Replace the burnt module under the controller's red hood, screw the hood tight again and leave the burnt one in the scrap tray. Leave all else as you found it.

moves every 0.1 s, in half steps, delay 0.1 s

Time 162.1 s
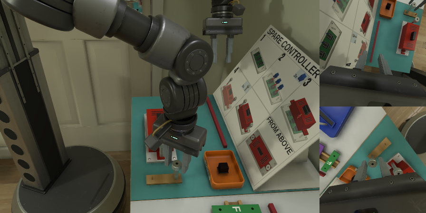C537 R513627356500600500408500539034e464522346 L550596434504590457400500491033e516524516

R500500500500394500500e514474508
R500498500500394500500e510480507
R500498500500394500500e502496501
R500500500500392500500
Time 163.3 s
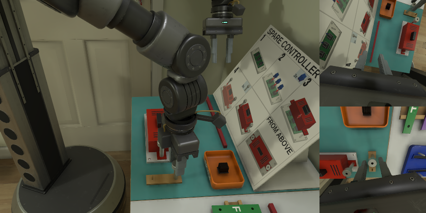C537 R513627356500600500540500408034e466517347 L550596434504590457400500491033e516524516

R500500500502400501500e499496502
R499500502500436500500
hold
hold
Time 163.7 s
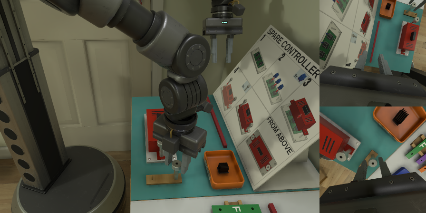C537 R513627356500600500584500445034e467517348 L549596434504590457400500491033e516524516

R500498500500500500466
hold
hold
R500500500
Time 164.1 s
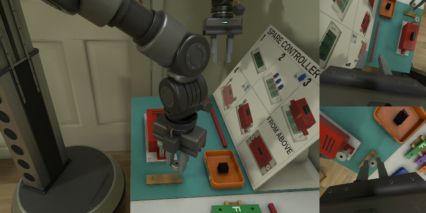C537 R513627356500600500584500445024e467517348 L549596434504590457400500491033e516524516

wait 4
R500496500
R500474500
R500446500500498500500
R499422502500486500500
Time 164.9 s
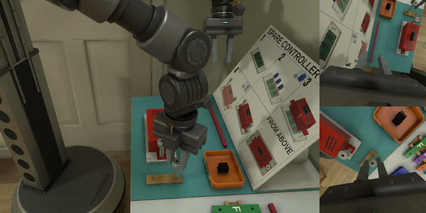C537 R513623356500600500584500445024e467515347 L550596434504590457400500491033e516524516

R497416507500470500500
R493430525502464501500
R489450548502462501500
R485474572499462502500
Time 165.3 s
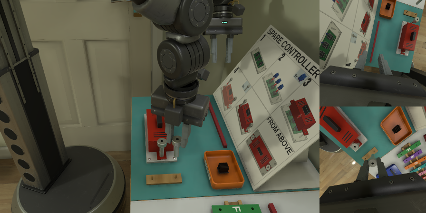C537 R512607360500600500593500464024e466501342 L549596434504590457400500491033e516524516

R482490588499464502500
R480498596500464500500
R480500596500464500500
R480500596502462501500
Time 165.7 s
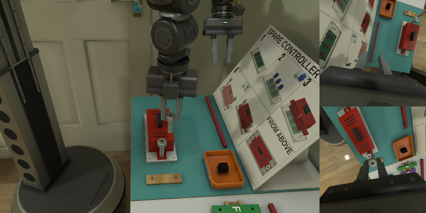C537 R509605379500600500600500491024e470497348 L550596434504590457400500491033e516524516

R479500598502462501500
R479500598500464500500
R480500596500464500500
R479500594500462500500
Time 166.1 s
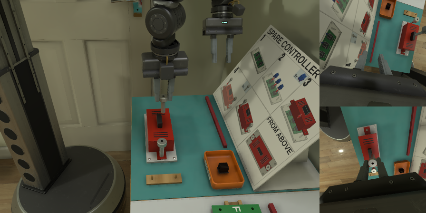C537 R504605399500600500598500518024e475497360 L550596434504590457400500491033e516524516

R482506587500464500500
R484522568502464501500
R488538545502462501500
R495554520500464500500
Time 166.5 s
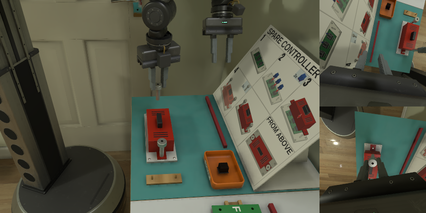C537 R501609416499600500589501545024e479498373 L549596434504590456400500491033e516524516

R499560506501466498500
R500542500501478498500
hold
hold
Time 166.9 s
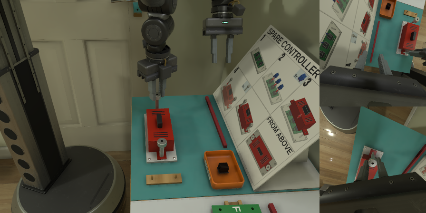C537 R501618418500600500579500562024e479506378 L550596434504590457400500491033e516524516

R500498500
hold
hold
hold
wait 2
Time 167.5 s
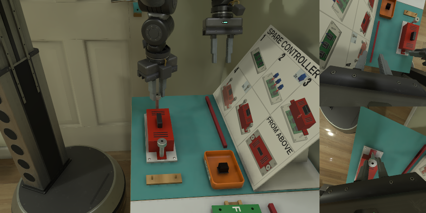C537 R501618418500600500579500562024e479506378 L549596434504590457400500491033e516524516

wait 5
R500508500
R500516500
R500528500
R500532500
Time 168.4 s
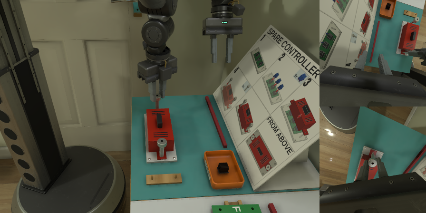C537 R501620418500600500579500561024e479507379 L549596434504590457400500491033e516524516

R500522500
hold
R498502499
hold
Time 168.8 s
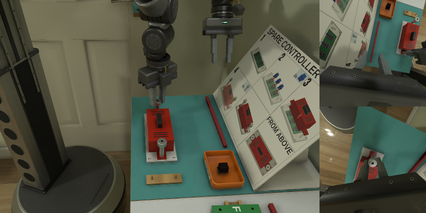C537 R501624418500600500579500561024e479511380 L549596434504590456400500491033e516524516

hold
R498502499500544500500e493530481
R498502499500590500500
R498502499500610500500
R500502500500612500500
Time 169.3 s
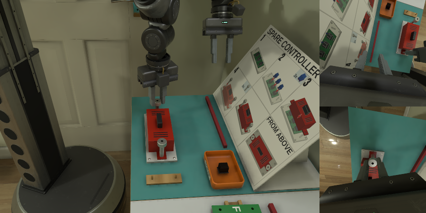C537 R501624418500600500594500534024e478515377 L550596434504590457400500491033e516524516

R500502500500612500500
R500502500500612500500
R500502500501610498500
R500502500501610498500
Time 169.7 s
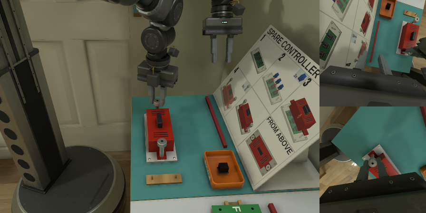C537 R501624418500600499589500455023e475522374 L549596434504590456400500491033e516524516

R500502500500610500500e490524493
R501502498500612500500
R501502498500610500500
R501502498500610500500
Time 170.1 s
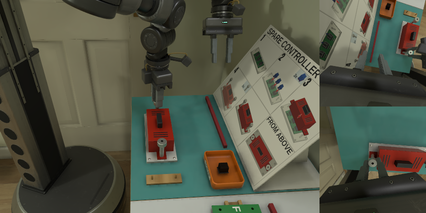C537 R500624418500600500529500404023e473528372 L549596434504590456400500491033e516524516

R501502498500612500500e491518496
R501502498500612500500e498502499
R501502498500610500500e500500500
R501502498498610499500e498502499
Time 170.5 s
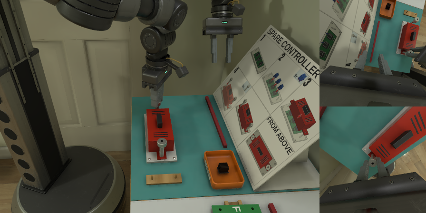C537 R500624418500600500450500413023e472531371 L549596434504590456400500491033e516524516

R501502498500612500500e500500500
R502502496500610500500e500502500
R502502496500612500500e502500501
R500502496500612500500e500502500
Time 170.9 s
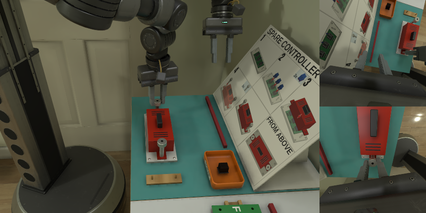C537 R501624418500600500403500476023e471531371 L549596434504590456400500491033e516524516

R500502496499612502500e499502502
R499502497499610502500e501500503
R499502497500610500500e500502500
R499502497500612500500e500500500
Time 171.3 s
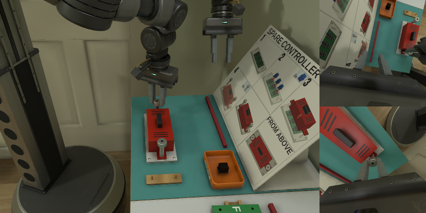C537 R501624418500600500416500554023e471531371 L549596434504590456400500491033e516524516

R499502497499612502500e499502502
R499502497499602502510e501500503
R499502497500564500508
R499502497500524500500
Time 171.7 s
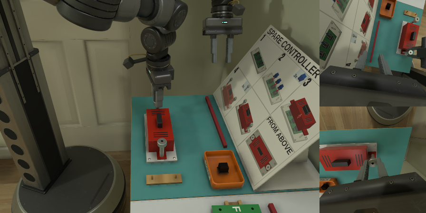C537 R501624418500600500480500598023e471531371 L549596434504590456400500491033e516524516

hold
hold
hold
hold
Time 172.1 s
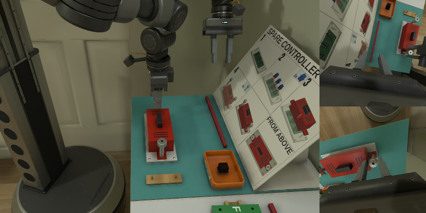C537 R501625417500600500491500600031e471532371 L549596434504590457400500491033e516524516

R499500502
R500500500500486500500
R498500499500444500500
R500498500500406500500e513472506
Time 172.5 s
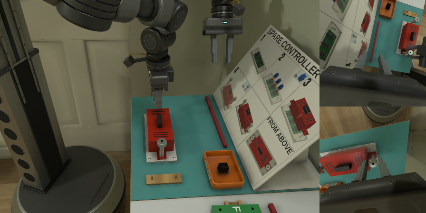C537 R501625418500600500482500598031e471532371 L550596434504590457400500491033e516524516

R500498500500388500500
R500498500500386500500
R497500501500388500500e513468510
R500500500500388500500
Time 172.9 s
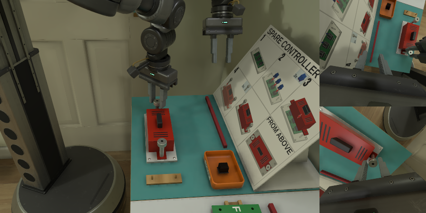C537 R501625418500600500416500555031e474526372 L550596434504590457400500491033e516524516

R500500500500386500500
R500498500500388500500
R498498499500388500500
R498500499500388500500
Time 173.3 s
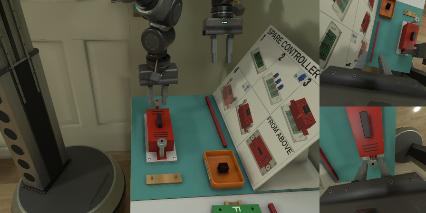C537 R501625418500600500403500475031e476519375 L550596434504590457400500491033e516524516

R500500500500386500500e503492503
R500498500500388500500e499502497
R501500498500386500500e499498497
R500500500500388500500e501496503
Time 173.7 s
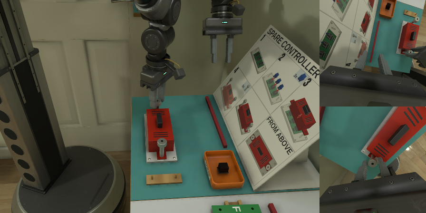C537 R501624418500600500454500411031e477517376 L550596434504590457400500491033e516524516

R498500499500386500500e499498497
R500498500500386500500e499498497
R500500500500388500500e500498500
R500500500500386500500e500502500
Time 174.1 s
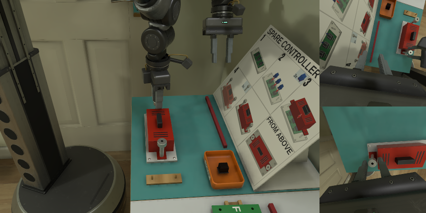C537 R501625418500600500536500407031e477516376 L550596434504590456400500491033e516524516

R500500500500388500500e499502497
R500500500502386501500e499500497
R498498499502386501500e502498501
R500498500500388500500e499500497
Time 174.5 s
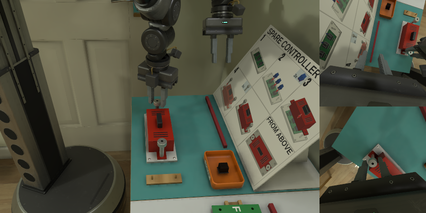C537 R501625418500600500593500464031e477516376 L550596434504590456400500491033e516524516

R499500502500388500500e498506499
R500500500500388500500e501498503
R500500500500388500500
R498500499500400500500
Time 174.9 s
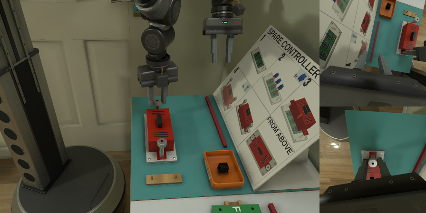C537 R501625418500600500589500545031e477516376 L550596434504590457400500491033e516524516

R500498500500442500500
R500500500
hold
R498500499500500500469
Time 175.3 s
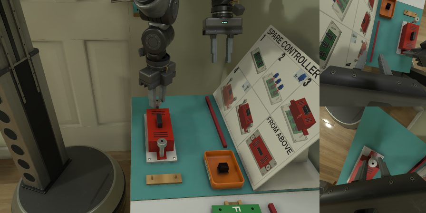C537 R501625418500600500568500574031e479513379 L549596434504590456400500491033e516524516

hold
hold
hold
hold
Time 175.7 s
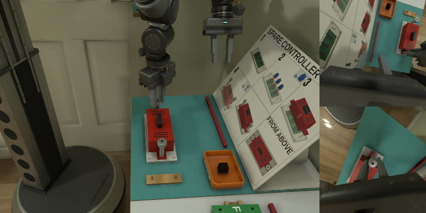C537 R501624418500600500567500574024e479513379 L550596434504590456400500491033e516524516

hold
hold
R498500499500548500500
R498500499500594500500
R498500499500612500500
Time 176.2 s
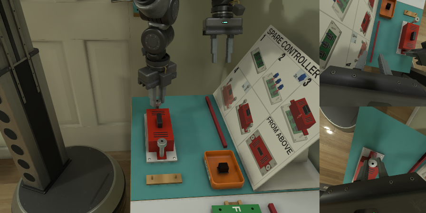C537 R501624418500600500583500556024e478514378 L550596434504590456400500491033e516524516

R498500499500612500500
R498500499502614501500
R498500499500614500500
R498500499500614500500
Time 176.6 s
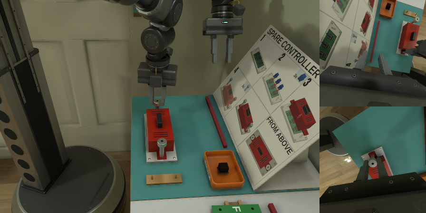C537 R501624418500600500597500476024e476521374 L550596434504590456400500491033e516524516

R498500499500612500500
R498500499500612500500
R498500499500612500500
R498500499500614500500
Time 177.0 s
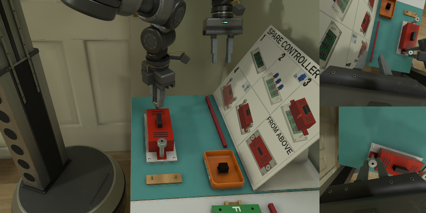C537 R501625418500600500547500412024e473527372 L550596434504590456400500491033e516524516

R498500499500612500500e495514498
R498500499500612500500e498504499
R498500499500614500500e500500500
R498500499500614500500e500500500
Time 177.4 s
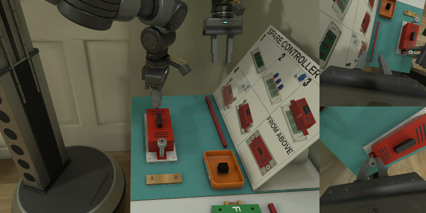C537 R501625418500600500467500406024e472531371 L550596434504590456400500491033e516524516

R498500499500614500500e498502499
R498500499500614500500e500500500
R498500499500614500500e500502500
R498500499500612500500e500502500
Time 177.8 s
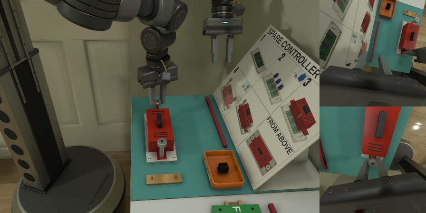C537 R501625418500600500407500462024e471531371 L550596434504590456400500491033e516524516

R498500499500612500500e500500500
R498500499500614500500e500502500
R498500499500614500500e502500501
R498500499500612500500e502496501
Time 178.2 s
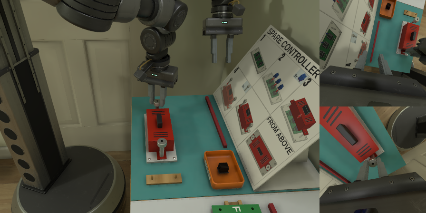C537 R501625418500600500410500543024e471532371 L550596434504590457400500491033e516524516

R498500499500614500500e501500503
R498500499500614500500e502496501
R498500499500608500510
R498500499499568502507
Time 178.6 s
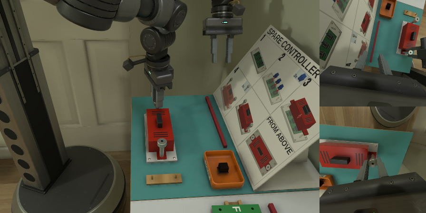C537 R501625418500600500471500596024e471531371 L550596434504590456400500491033e516524516

hold
R500500500500502500500
hold
hold
hold
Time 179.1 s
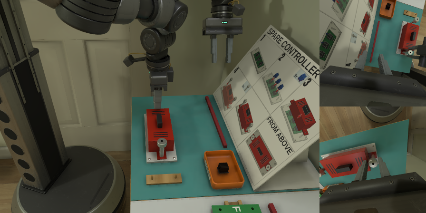C537 R501625418500600500491500600031e471533371 L549596434504590457400500491033e516524516

hold
R500498500500454500500
R499498502500408500500e512472503
R499500502500388500500
R500500500500388500500
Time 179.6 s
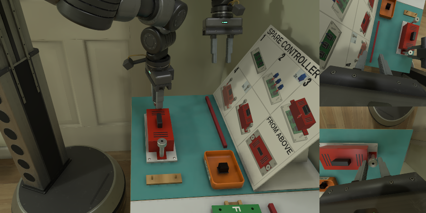C537 R501625418500600500459500591031e472530371 L549596434504590457400500491033e516524516

R498500499500386500500e513468506
R498500499500386500500
R500498500500388500500
R500498500500386500500e513464515
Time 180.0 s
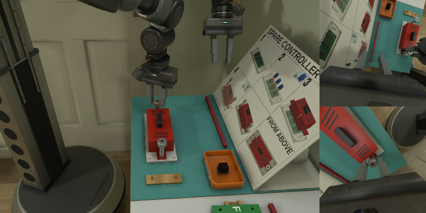C537 R500625418500600500405500530031e475524373 L550596434504590457400500491033e516524516

R500500500500386500500
R500500500500388500500
R500500500502386501500e506484507
R500498500502386501500e502498501
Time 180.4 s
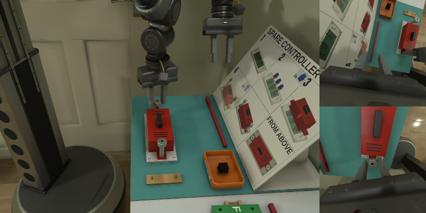C537 R501625418500600500414500450031e477517376 L550596434504590457400500491033e516524516

R499498497500386500500e499502497
R499500497500388500500e500498500
R500500500500388500500e501500503
R502500501501388498500e499504497
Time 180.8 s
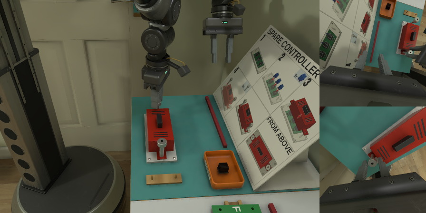C537 R500625418499600500480500402031e477516376 L550596434504590457400500491033e516524516

R500500500501386498500e502498501
R498500499500388500500e501496503
R500498500500386500500e500500500
R500500500500386500500e500504500
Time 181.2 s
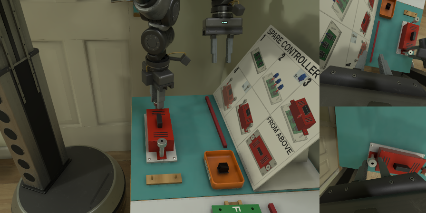C537 R500625418500600500559500419031e478516377 L550596434504590457400500491033e516524516

R500500500500386500500e500502500
R499498502500388500500e500498500
R500500500500386500500e499502497
R498500499500386500500
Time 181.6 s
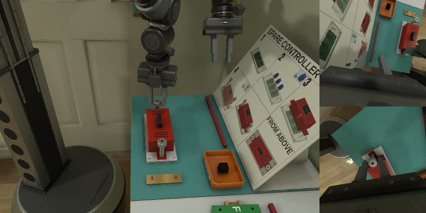C537 R501625418500600500599500490031e477516377 L550596434504590456400500491033e516524516

R498500499500388500500
R500498500500394500500
R499500502499434502500
R500500500499476502500
